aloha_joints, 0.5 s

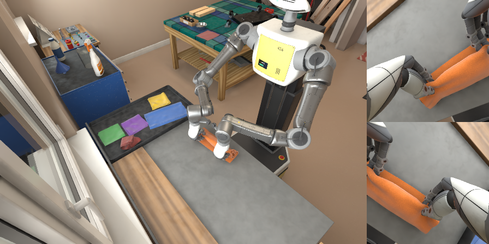R joints 48 18 -49 84 50 -101 51, 593 -50 48, -64 -7 -77, 76 9 -64, 5, tips 16 36 135, 24 58 136, 7 55 137, -11 52 132. L joints 43 30 -48 96 54 -101 65, 570 121 48, -64 -7 -77, -76 -9 64, 7, tips 16 -34 136, 27 -58 136, 7 -58 135, -11 -52 131. Torso joints 763. Base. Camera 1135 614 1061, -37 -59 -72, -81 59 -7
[0.748, 0.515, -0.838, 1.671, 0.948, -1.762, 1.128, 0.07, 0.016, -0.034, 0.136, 0.027, -0.058, 0.136, 0.007, -0.058, 0.135, -0.011, -0.052, 0.131, 0.840, 0.318, -0.848, 1.463, 0.881, -1.770, 0.896, 0.04, 0.016, 0.036, 0.135, 0.024, 0.058, 0.136, 0.007, 0.055, 0.137, -0.011, 0.052, 0.132, 0.763, 0.000, 0.000, 0.000]

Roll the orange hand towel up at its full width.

[0.722, 0.544, -0.872, 1.764, 0.784, -1.690, 1.170, 0.45, 0.013, -0.019, 0.134, 0.025, -0.083, 0.135, 0.007, -0.082, 0.136, -0.011, -0.082, 0.132, 0.805, 0.353, -0.872, 1.572, 0.741, -1.682, 0.936, 0.45, 0.013, 0.019, 0.134, 0.025, 0.083, 0.135, 0.007, 0.082, 0.135, -0.011, 0.078, 0.131, 0.763, 0.000, 0.000, 0.000]
